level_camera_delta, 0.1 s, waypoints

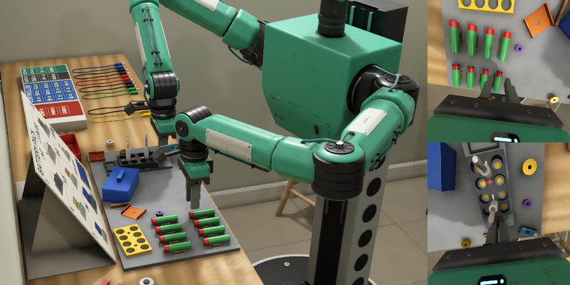R -116 877 1597, 0 100 0, -31 0 95, 5. L -25 852 1324, 0 100 0, -32 0 95, 26. Camera 1767, 1 46 89, 100 -3 0

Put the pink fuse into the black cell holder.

R500499500500499500511 L501500500500501500500
